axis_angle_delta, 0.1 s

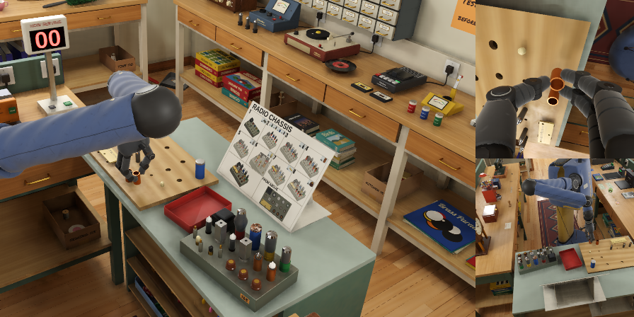R 476 -585 90, 16 -1 -99, -70 70 -12, 14, tips 0 -18 176, 15 19 178, -15 18 178. Base. Camera -1026 -981 1127, 85 3 -53, 8 -99 6

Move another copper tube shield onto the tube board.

position: 0.0 -0.2 -0.8; rotation: 0.46 0.89 -0.01 2.5; gripper: 0.0; thumb: 0.0 0.9 -0.4; index: 0.0 -0.9 -0.3; middle: 0.0 -0.9 -0.4
base: 0.0 0.0 0.0
